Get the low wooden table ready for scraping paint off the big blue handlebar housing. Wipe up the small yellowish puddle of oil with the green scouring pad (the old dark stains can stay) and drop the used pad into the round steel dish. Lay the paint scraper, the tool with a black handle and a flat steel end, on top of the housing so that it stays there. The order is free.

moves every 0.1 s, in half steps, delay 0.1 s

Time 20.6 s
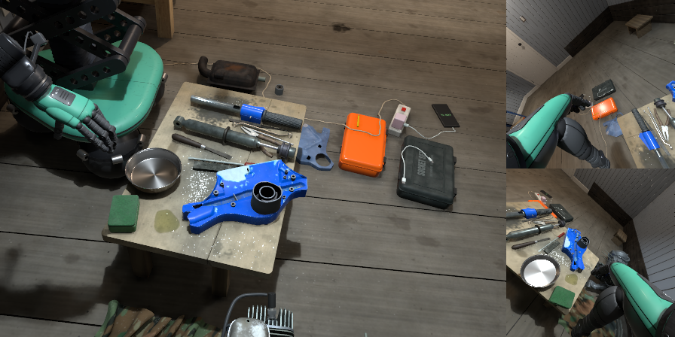C548 R419667418499600500600501491096t515488623i521606624m504606625r487607622l472604602e342601478 L518627534500600500400500509096t515512623i521394624m504394625r487393622l472396602e460614607

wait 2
Ri501500500r500489501l500498501
Ri502500500m501500500r500458494l502476507
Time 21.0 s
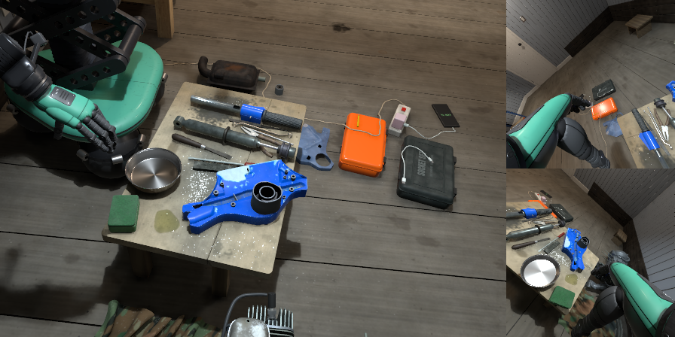C548 R419667418499600500600501491096t515488623i521606624m504606625r487606622l472604602e342601478 L518627534500600500400500509096t515512623i521394624m504394625r487393622l472396602e460614607

Rm502500500r502437467l506446496
Rr503452448l507440468
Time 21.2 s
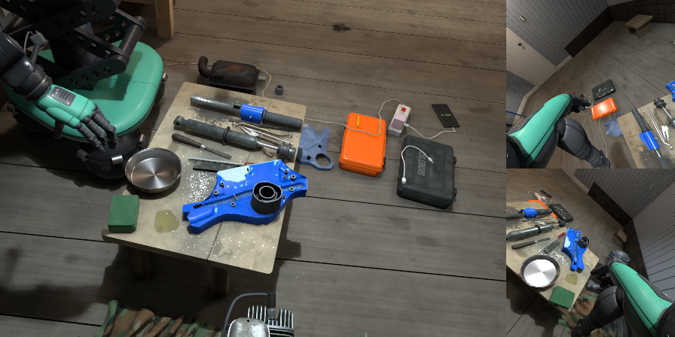C548 R419667418499600500600501491096t515488623i522605624m504606625r487588622l472596606e342601478 L518627534500600500400500509096t515512623i521394624m504394625r487393622l472396602e460614607

Ri501500500l504464455
Rr501497481l501491466
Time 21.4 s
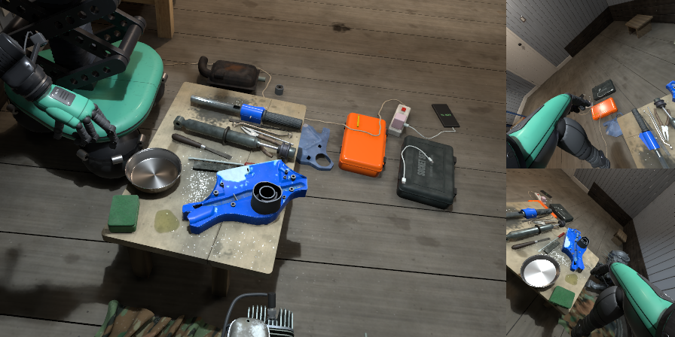C548 R419667418499600500600501491096t515488623i523606624m506606625r490540579l478540585e342601478 L518627534500600500400500509096t515512623i521394624m504394625r487393622l472396602e460614607

Rr500500496l500501488
Ri500498501r500500495l501501494
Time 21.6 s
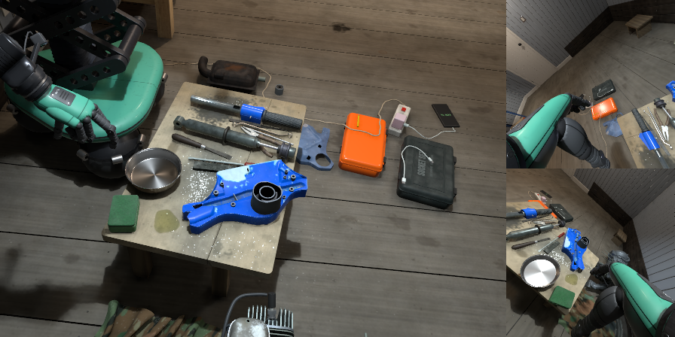C548 R419667418499600500600501491096t515488623i524605624m506606625r490539570l478538564e342601478 L518627534500600500400500509096t515512623i521394624m504394625r487393622l472396602e460614607

R503514499500498500500t500505501i500493501m500495500r500501496
R508538498500496500500
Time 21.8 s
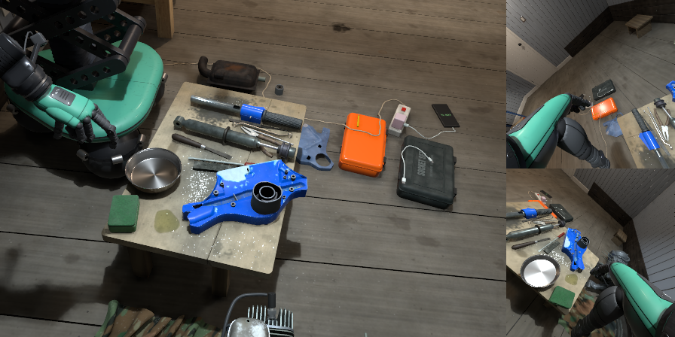C548 R419667418499600500600501491096t515488623i524604625m506606625r490540568l479539561e342601478 L518627534500600500400500509096t515512623i521394624m504394625r487393622l472396602e460614607

R517568498500494500500t500504501m500495500
R522592498500492500500t500505501m500498500
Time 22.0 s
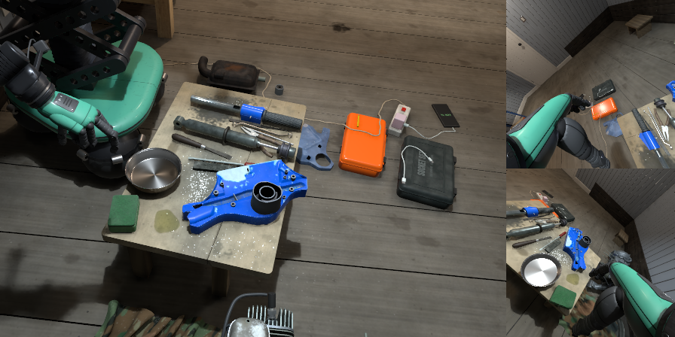C548 R420672418499600500600501493093t515492624i524598626m506602625r490540566l479539560e343603478 L518627534500600500400500509096t515512623i521394624m504394625r487393622l472396602e460614607

R524604497500490500500t500513502i500495501m500495500r500500498l500500498
R525606495498490499500t500503500i500498500m500498500r499500500l499500500
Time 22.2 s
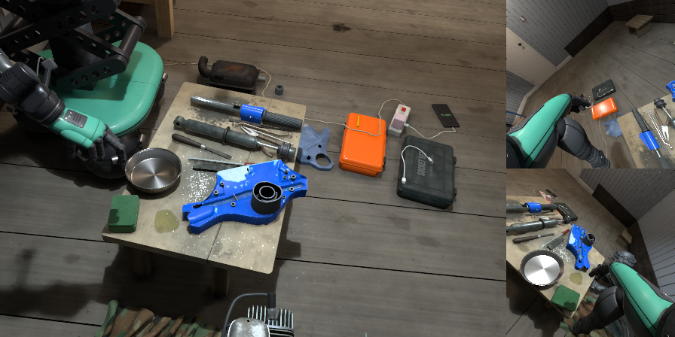C548 R423683418499600500600501496089t515495625i524598625m506600625r490540566l479539559e347607476 L519627534500600500400500509096t515512623i521394624m504394625r487393622l472396602e460614607

R530604496498490499500t500507501i500496501m500495500r500500499l500500499
R531600496498492499500t500494499i500503499m501501500r500500501l500500501
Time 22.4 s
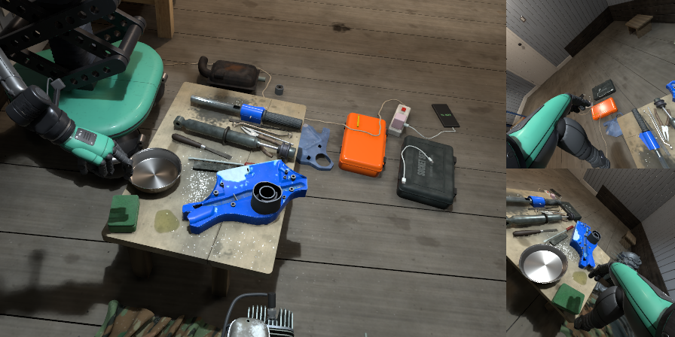C548 R426694417500600500600500500081t515500625i524595626m506598625r490540565l478539559e353612474 L519627534500600500400500509096t515512623i521394624m504394625r487393622l472396602e460614607

R529584497497494501500t500495499
R524564497m500502500
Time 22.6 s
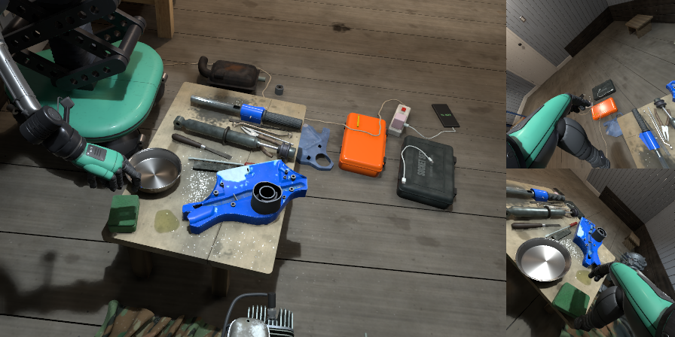C548 R429705417500600500600500503083t515499625i524596626m506597625r490540566l479539559e361617473 L519627534500600500400500509096t515512623i521394624m504394625r487393622l472396602e460614607

R515538497i500501500
R507514499500500500500
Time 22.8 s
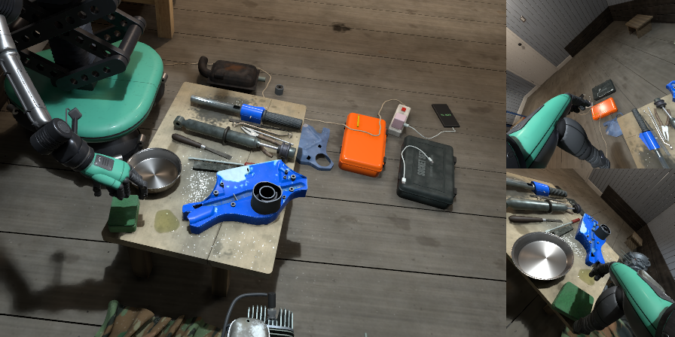C548 R432711416500600500600500504087t515496624i524598625m506598625r490540566l478539559e367620472 L519627534500600500400500509096t515512623i521394624m504394625r487393622l472396602e460614607

hold
hold
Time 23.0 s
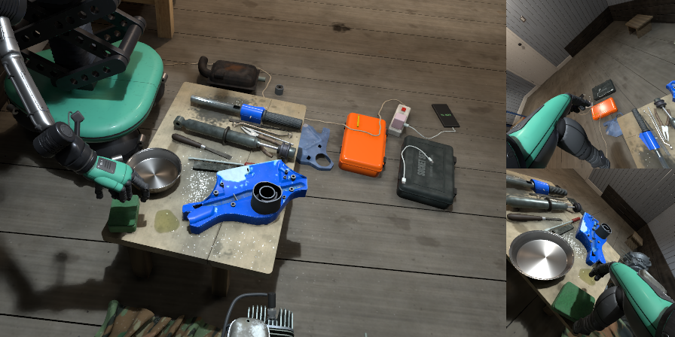C548 R432712416500600500600500504088t515495624i524598625m506598625r490540566l478539559e369621471 L519627534500600500400500509096t515512623i521394624m504394625r487393622l472396602e460614607

R498502499t500501500i500499500
R497522496500502500500t500502500m500499500
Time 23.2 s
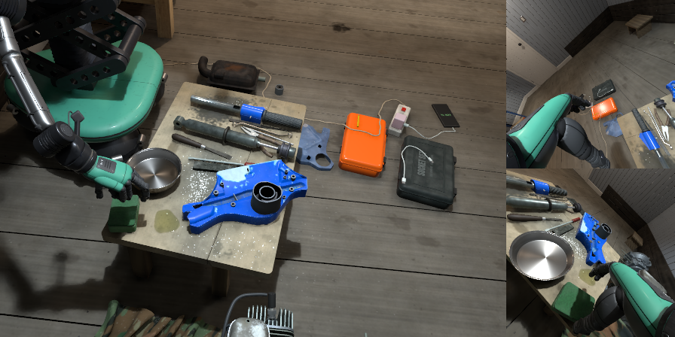C548 R432712416500600500600501504088t515495624i524598625m506598625r490540566l478539559e369621471 L519627534500600500400500509096t515512623i521394624m504394625r487393622l472396602e460614607

R497542494t500506501i500497501m500497500r500500499l501500499
R497554494500504500500t500502500i500498500m500498500r500500501l501500500
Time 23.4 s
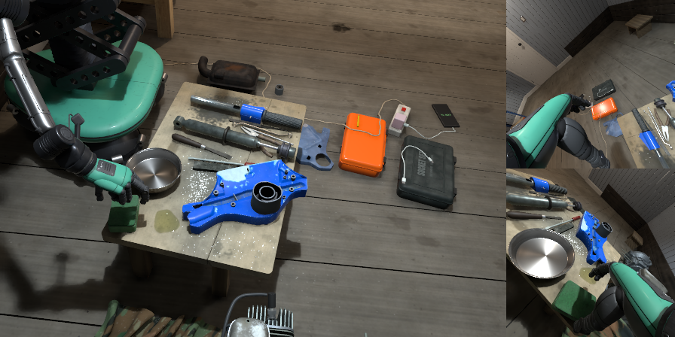C548 R432715416499600500600501503085t515497624i524597625m506598625r490540566l478539559e370622471 L518627534500600500400500509096t515512623i521394624m504394625r487393622l472396602e460614607

R497554496t500503500r499500500
R498546499t500507500i500496500m500497500r500500498l500500499
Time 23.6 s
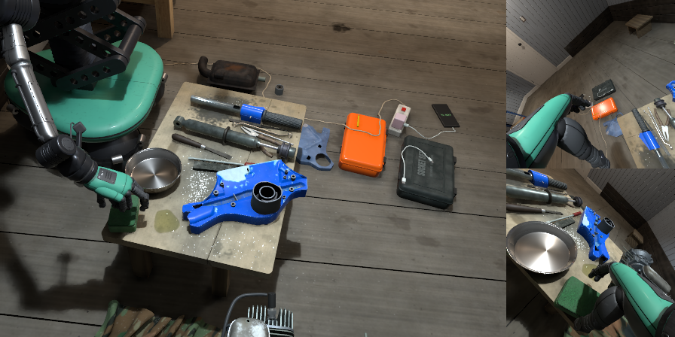C548 R432719415500600500600500502081t515499625i524595626m506596625r490540566l479539559e375624471 L519627534500600500400500509096t515512623i521394624m504394625r487393622l472396602e460614607

R501536498t500501500i500499500m500499500r500500499l500500501
R501520498t500498500m500499500r500500501l500500501
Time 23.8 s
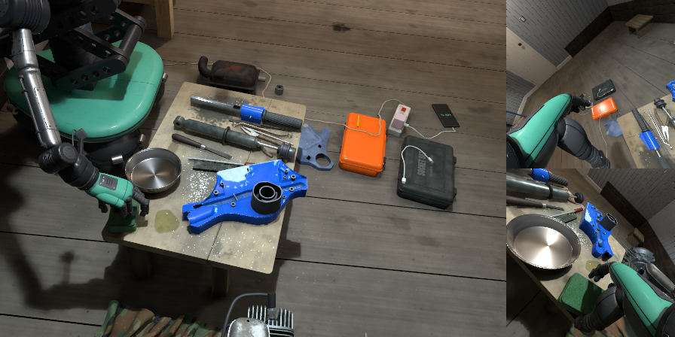C548 R431725415500600500600500502076t515503625i524593626m506595625r490540565l479539559e380625470 L519627534500600500400500509096t515512623i521394624m504394625r487393622l472396602e460614607

Rr500500501l500500501
hold
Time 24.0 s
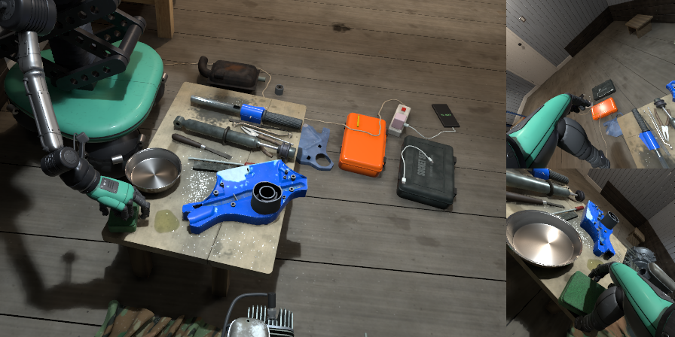C548 R432727415500600500600500502078t515501625i524594626m506595625r490540566l479539560e384625470 L519627534500600500400500509096t515512623i521394624m504394625r487393622l472396602e460614607

Rt500501500i500498500m500497500
Rt500507500i500492500m500492500
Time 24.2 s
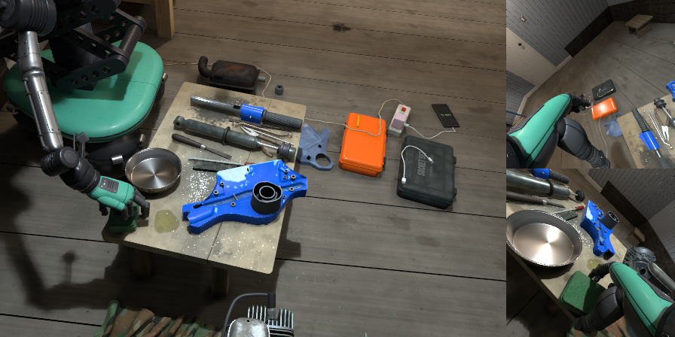C548 R431727415500600500600500502079t515500625i524594626m506594625r490540566l479539560e384625470 L518627534500600500400500509096t515512623i521394624m504394625r487393622l472396602e460614607

Rt500510500i500489500m500488500
Rt500510500i500489500m500488500
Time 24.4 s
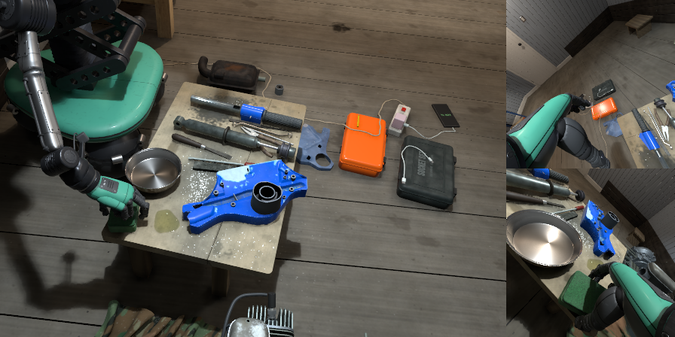C548 R431727415499600500600501502069t515504625i524588626m506589625r490540566l479539560e384625470 L519627534500600500400500509096t515512623i521394624m504394625r487393622l472396602e460614607

Rt500509500i500496500m500495500
Rt500503500i500495500m500495500
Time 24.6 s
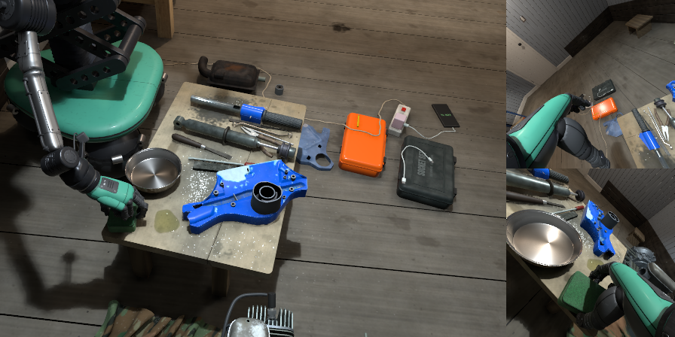C548 R431727415499600500600501502059t515508625i524582626m506583626r490540566l479539560e384625470 L519627534500600500400500509096t515512623i521394624m504394625r487393622l472396602e460614607

R502496501t500502500
R503484499t500503500
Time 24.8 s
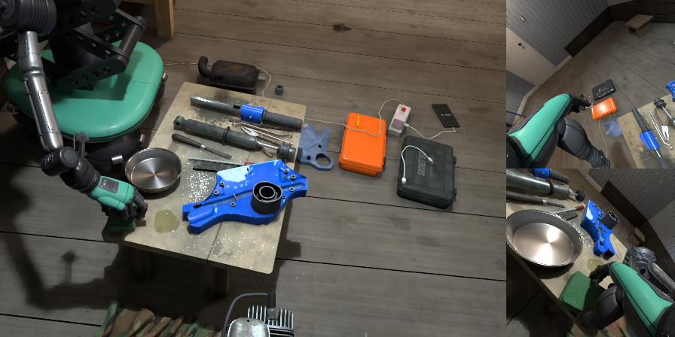C548 R431727415499600500600501502057t515509625i524581626m506582626r490540566l479539560e384625470 L519627534500600500400500509096t515512623i521394624m504394625r487393622l472396602e460614607

R504470500t500503500
R511466501
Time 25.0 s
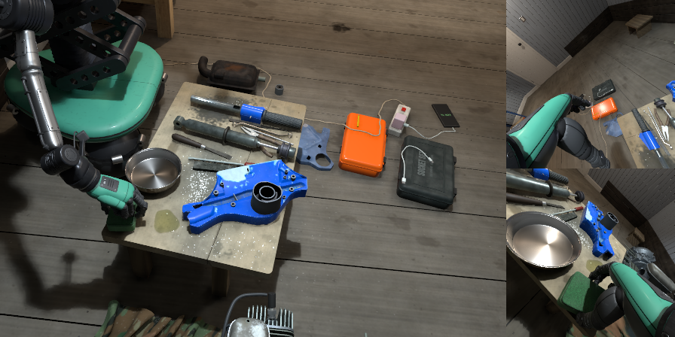C548 R432725415499600500600501502057t515509625i524580626m506581626r490540566l479539560e382625470 L519627534500600500400500509096t515512623i521394624m504394625r487393622l472396602e460614607

R514472503t500504500
R510484503
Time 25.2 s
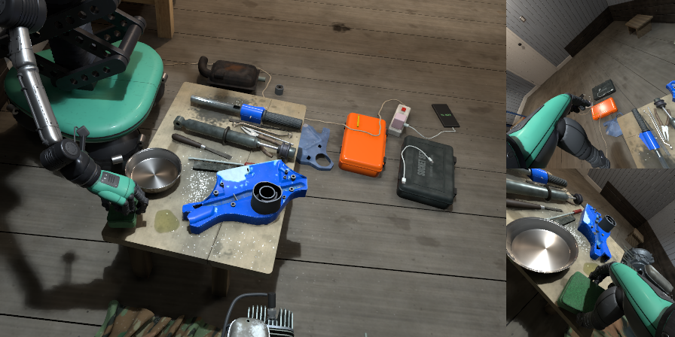C548 R433722415499600500600501502057t515509625i524580626m506581626r490540566l479539560e379625471 L518627534500600500400500509096t515512623i521394624m504394625r487393622l472396602e460614607

hold
R500498500
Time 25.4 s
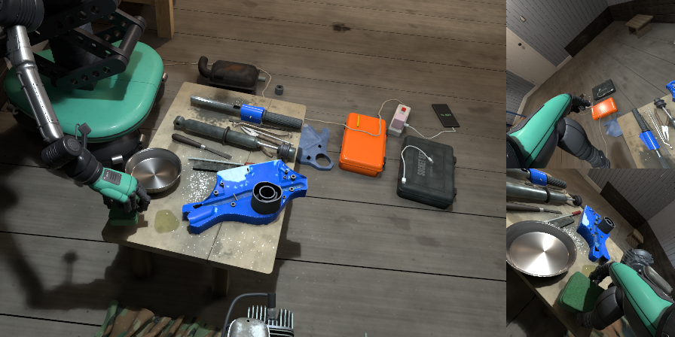C548 R434720415499600500600501502056t515509625i524580626m506581626r490540566l479539560e377624471 L519627534500600500400500509096t515512623i521394624m504394625r487393622l472396602e460614607

hold
hold
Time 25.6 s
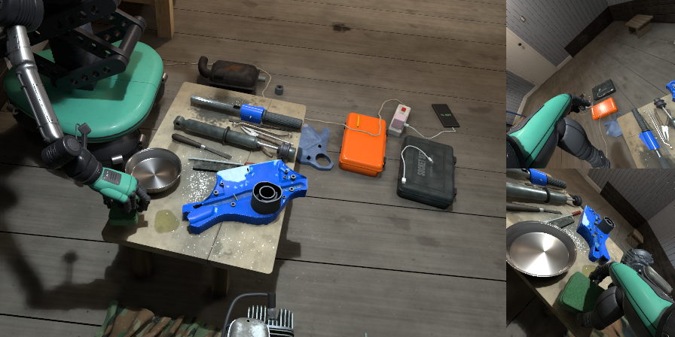C548 R434720415499600500600501502056t515509625i524580626m506581626r490540566l479539560e377624471 L519627534500600500400500509096t515512623i521394624m504394625r487393622l472396602e460614607

hold
Rt500499500e495492493
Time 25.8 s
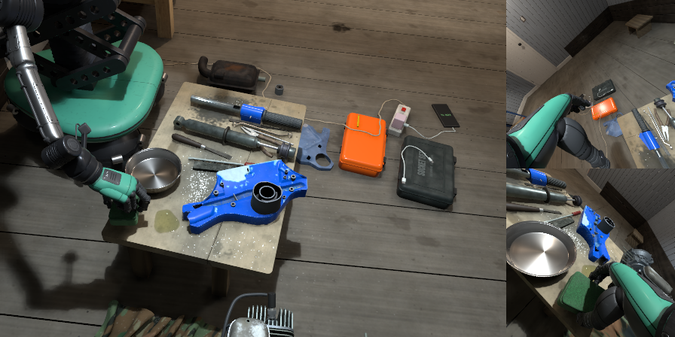C548 R434720415499600500600501502056t515509625i524580626m506581626r490540566l479539560e377624471 L519627534500600500400500509096t515512623i521394624m504394625r487393622l472396602e460614607

Rt500505499i500497499m500497499l500500499e489484483
Rt500511499i500494499m500494498r500500497l501500497e488480475
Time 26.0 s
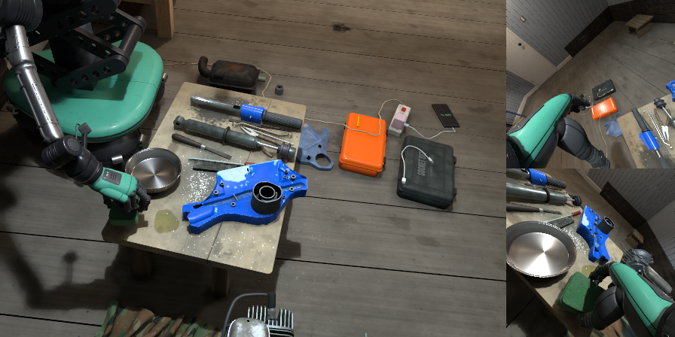C548 R434720415500600500600500501057t515508625i524580626m506581626r490540566l479539560e377624470 L519627534500600500400500509096t515512623i521394624m504394625r487393622l472396602e460614607

Rt501516499i499493499m500492498e490478476
R503500499500508500500t501516499i499492500m500492499r500500497l501501497e491482484
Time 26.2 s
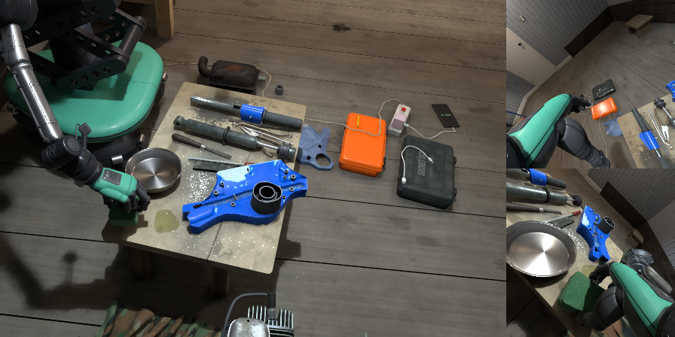C548 R434720415499600500600501502054t515510624i524578625m506579625r490540565l479539559e375622468 L518627534500600500400500509096t515512623i521394624m504394625r487393622l472396602e460614607

R510500499500522500500t501514498i500492499m500492499r500500497l501500497e488492496
R517502498500534500500t500510499r500500497l500500498e486496504
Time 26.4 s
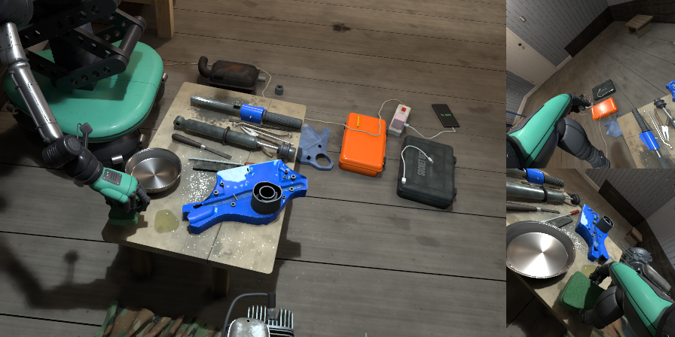C548 R434720415499600500600501497044t516516624i523575625m506576625r490540563l479540556e374620466 L519627534500600500400500509096t515512623i521394624m504394625r487393622l472396602e460614607

R520502497500538500500t500506499i500495499r500500497l500500498
R520500497498540499500t500504500i500496500m500495500r500501497l500500498
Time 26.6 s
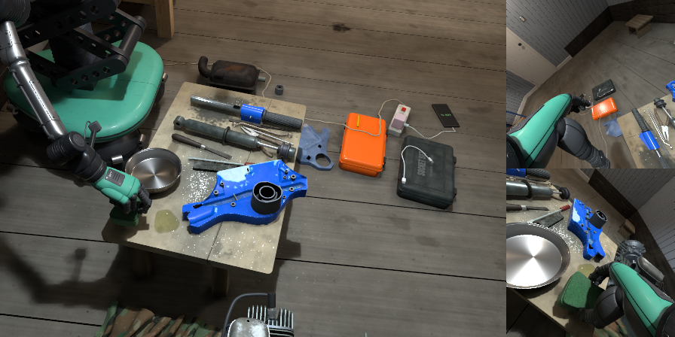C548 R436721415499600500599501484041t516517624i524573625m506574625r490540561l479539555e373619466 L518627534500600500400500509096t515512623i521394624m504394625r487393622l472396602e460614607

R520500497498540499500t500503500i500497500m500496500r500501498l500501498
R520500497500538500500t500503500i500498500m500497500r500502500l500501500
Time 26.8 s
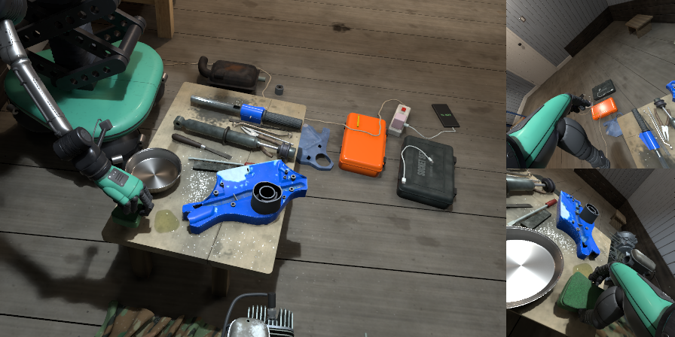C548 R438721415499600500595501470043t516515624i524573625m506574625r490540559l479540553e372619466 L519627534500600500400500509096t515512623i521394624m504394625r487393622l472396602e460614607

R520500497500536500500t500503500r500501502l500501501e502492488
R521500500501536498500r500500503l500500502e502518522
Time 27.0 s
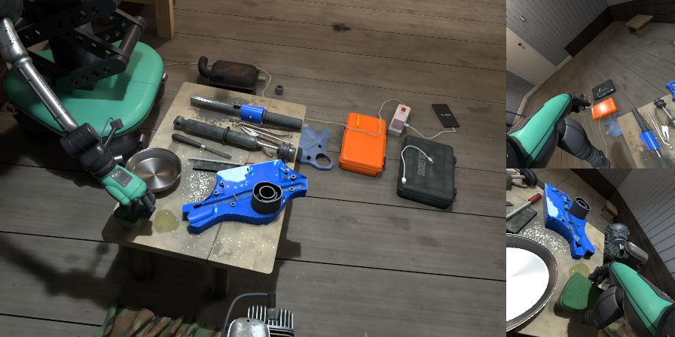C548 R440721414499600500592501460044t515514625i524573625m506574625r490541558l479540553e372617464 L518627534500600500400500509096t515512623i521394624m504394625r487393622l472396602e460614607

R521502500501538498500t500504500l501499503
R518500496500540500500m500498500r500499503
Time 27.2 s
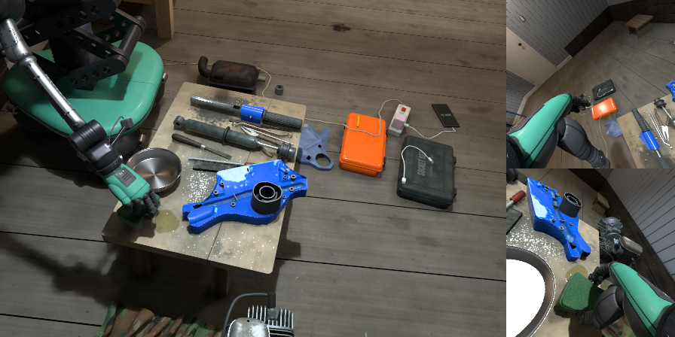C548 R442721414499600500586501449046t515513625i524573625m506574626r490541560l478541554e372618465 L519627534500600500400500509096t515512623i521394624m504394625r487393622l472396602e460614607

R517500493500540500500t500504500i500498500l500499502
R519500494497540501500
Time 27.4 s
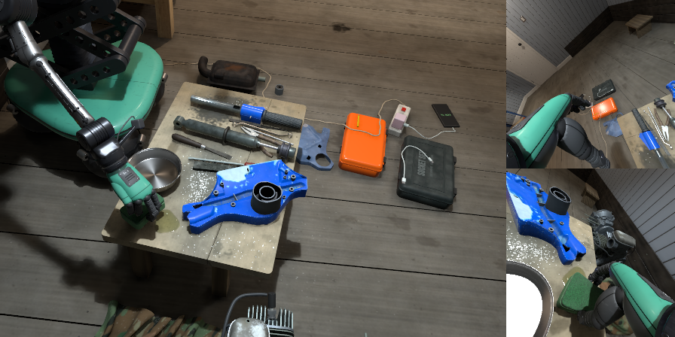C548 R445721414500600501575501434047t515512625i524573625m506575626r490540563l479539556e373624473 L519627534500600500400500509096t515512623i521394624m504394625r487393622l472396602e460614607

R518502496499540502500m500497499r500500501l500500501
R517504498499540502500
